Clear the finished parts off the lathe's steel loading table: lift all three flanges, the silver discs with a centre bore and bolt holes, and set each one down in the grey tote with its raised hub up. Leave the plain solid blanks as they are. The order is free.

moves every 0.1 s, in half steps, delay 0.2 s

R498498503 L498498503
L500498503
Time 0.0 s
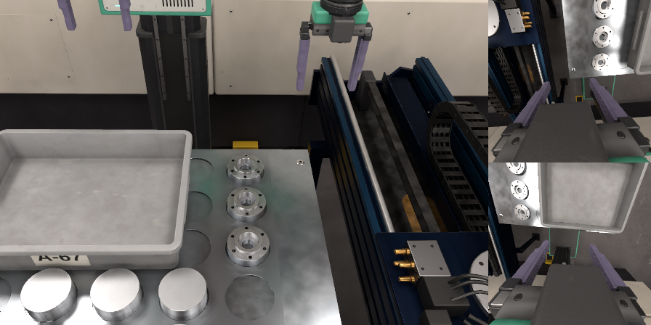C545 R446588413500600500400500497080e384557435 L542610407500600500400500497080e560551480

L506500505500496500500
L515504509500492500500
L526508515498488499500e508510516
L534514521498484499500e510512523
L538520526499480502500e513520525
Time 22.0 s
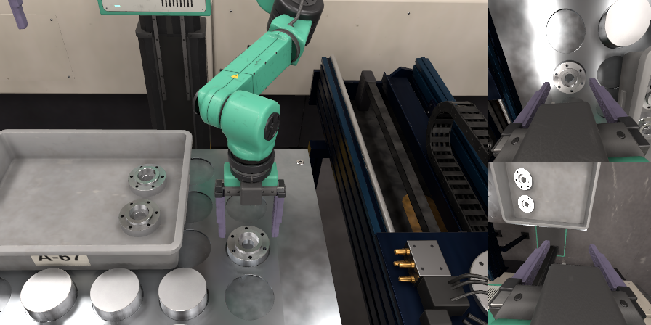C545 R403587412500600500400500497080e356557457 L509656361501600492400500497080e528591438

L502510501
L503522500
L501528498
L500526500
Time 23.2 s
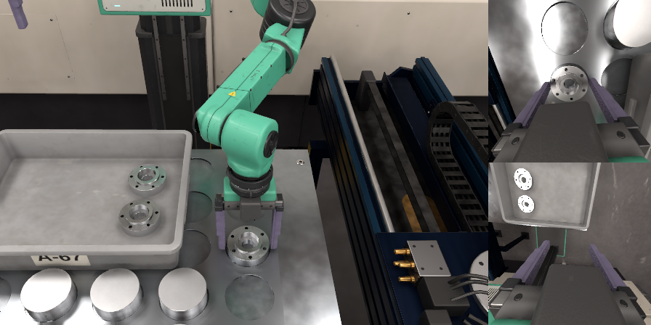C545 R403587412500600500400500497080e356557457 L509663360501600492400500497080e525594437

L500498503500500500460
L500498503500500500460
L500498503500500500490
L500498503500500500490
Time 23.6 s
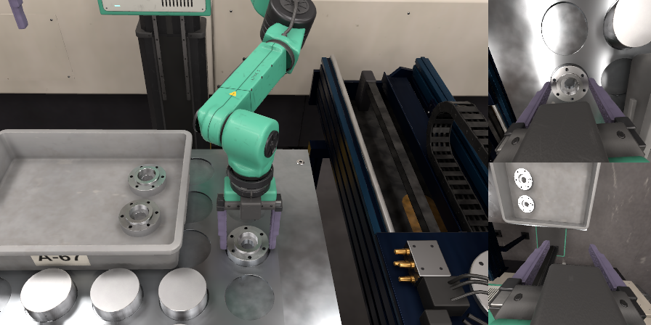C545 R403587412500600500400500497080e356557457 L509663360500600492400500497075e525594438

L500498503500500500490
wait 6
L500478503
L499454504
L492428507500506500500e515466497
L481412511500514500500e515460497
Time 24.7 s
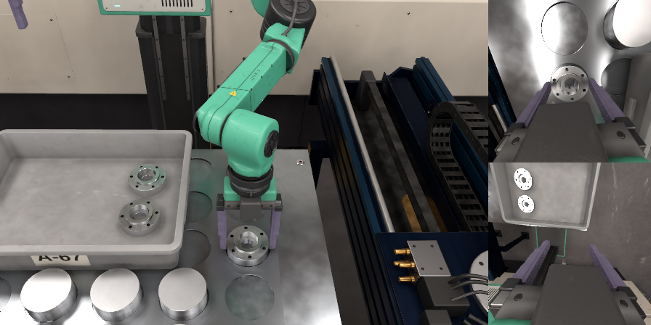C545 R403587412500600500400500497080e356557457 L509662360500600492400500497075e526594438

L458410518500520500500
L432424526500522500500
L412450533500522500500
L398476538502522501500
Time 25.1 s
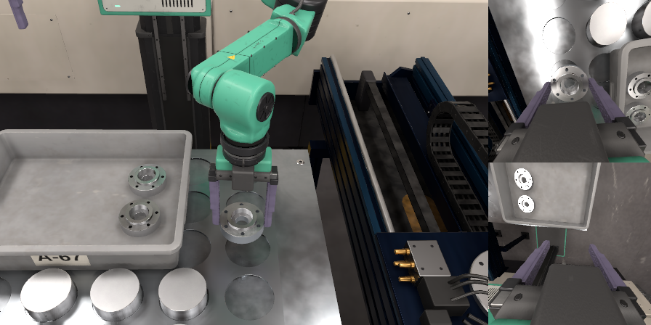C545 R403587412500600500400500497080e356557457 L504646361500600491400500505075e530587438

L392492538502522501500
L392496538502522501500
L392498538500520500500
L392498538500520500500e450496487
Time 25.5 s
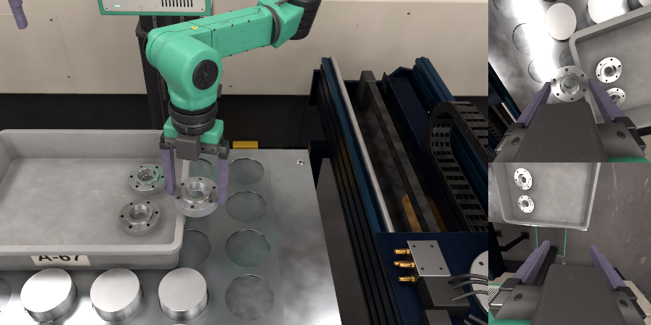C545 R403587412500600500400500497080e356557457 L484639368498600491402500521075e526586436

L394496540500522500500
L395496538499522502500
L395500538499522502500
L398504538500520503500
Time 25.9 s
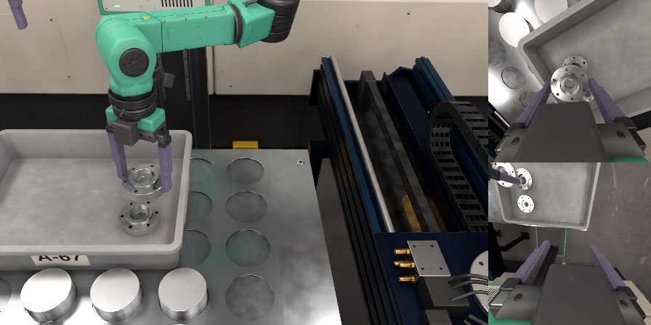C545 R403587412500600500400500497080e356557457 L461639376498600492407501536075e516586433

L416514531502518501500
L442522523500514500500
L473516512499508502500
L494504505
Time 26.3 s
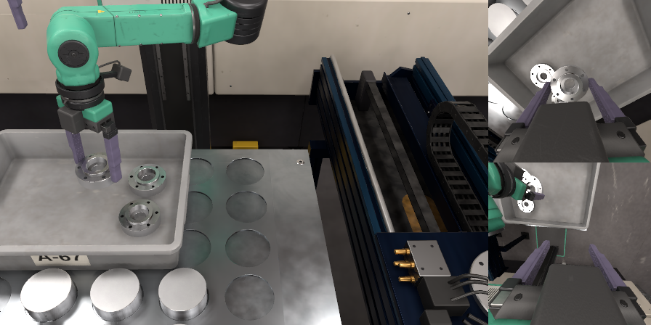C545 R403587412500600500400500497080e356557457 L440641383496600493413500550075e502587432

hold
hold
hold
hold
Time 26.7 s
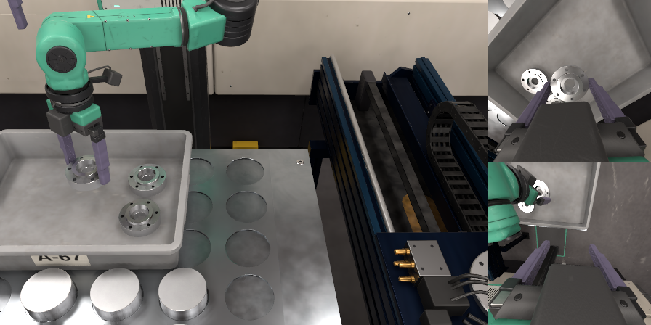C545 R403587412500600500400500497080e356557457 L436644384495600493415500553075e499588433

L503528502
L503560502
L503574502
L502566501e492522507
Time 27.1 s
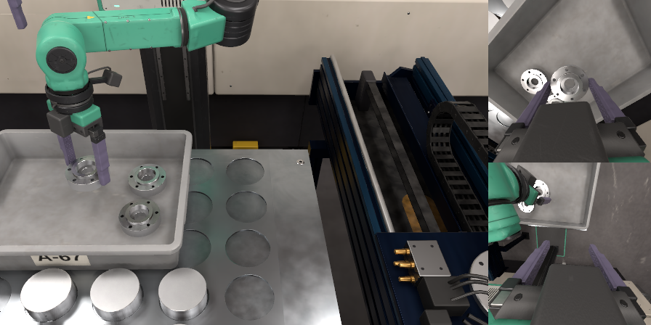C545 R403587412500600500400500497080e356557457 L436646384495600493415500553075e499589433

L502546501
L502524504
L502508504
hold
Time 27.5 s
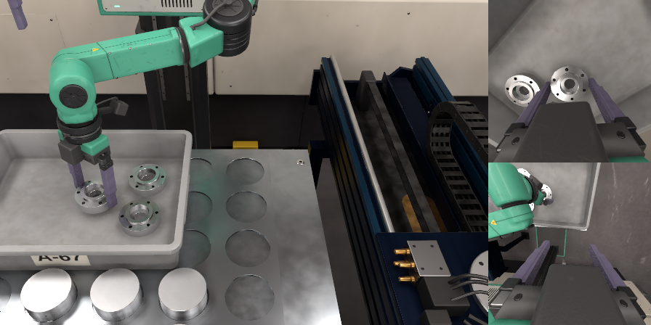C545 R403588411500600500400500497080e356557457 L436660384495600493415500553075e498594434

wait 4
L503498502
hold
hold
L503500502500500500514
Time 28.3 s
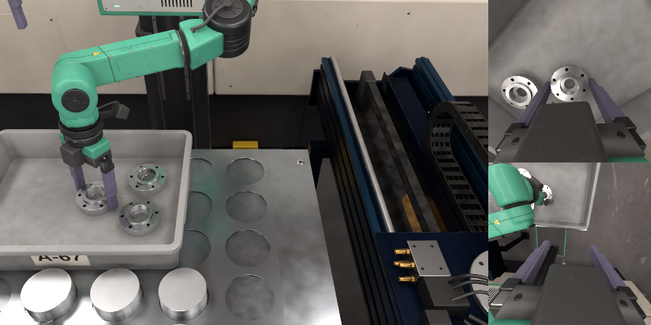C545 R403587412500600500400500497080e356557457 L436661384495600493415500553075e498595434

hold
hold
hold
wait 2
L500478503
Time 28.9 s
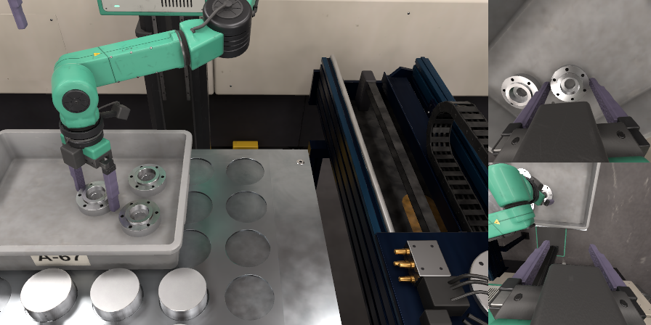C545 R403587412500600500400500497080e356557457 L436662384495600493415500553080e498595434

L500454503
L502432504
L506420505
L507414508
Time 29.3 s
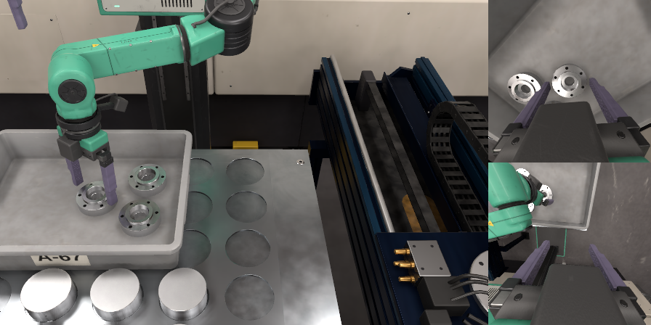C545 R403587412500600500400500497080e356557457 L436656384495600493415500553080e498593434

L507416510500500500500
L507424510e509462495
L507436510e504468495
L504462508
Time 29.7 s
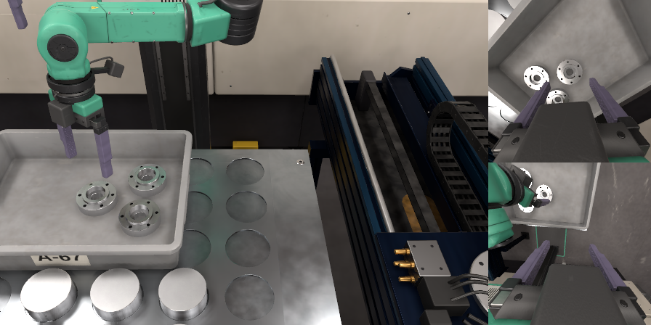C545 R403587412500600500400500497080e356557457 L437638385495600492415500553080e501587432

hold
hold
hold
L503498502
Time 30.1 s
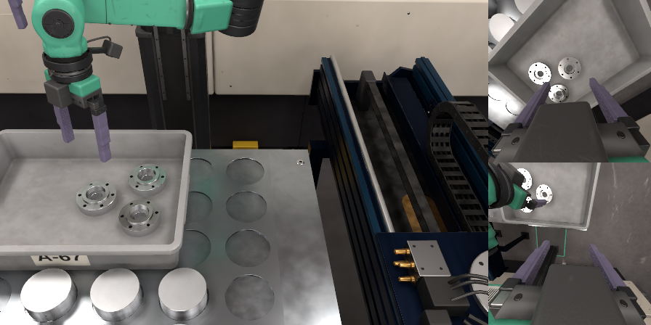C545 R403587412500600500400500497080e356557457 L437632386495600492415500553080e502583432

hold
hold
hold
hold
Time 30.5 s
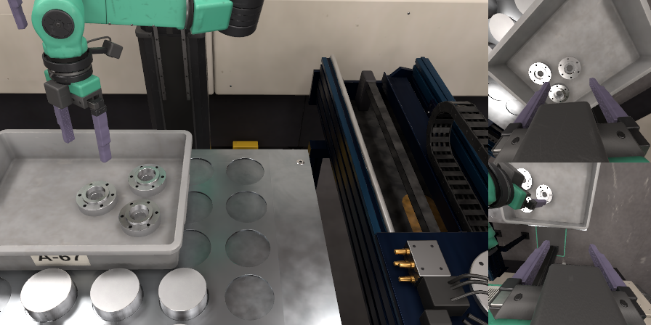C545 R403587412500600500400500497080e356557457 L437632386495600492415500553080e502583432

hold
hold
hold
hold
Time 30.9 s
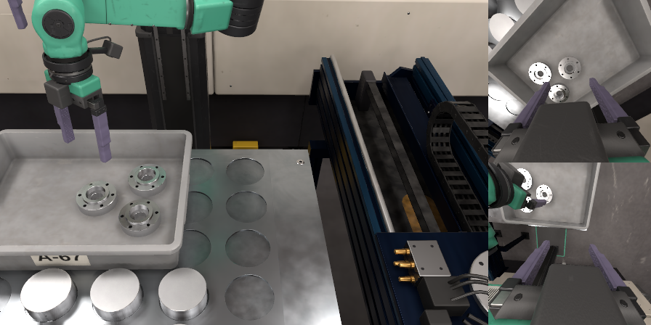C545 R403587412500600500400500497080e356557457 L437632386495600493415500553080e502583432

done
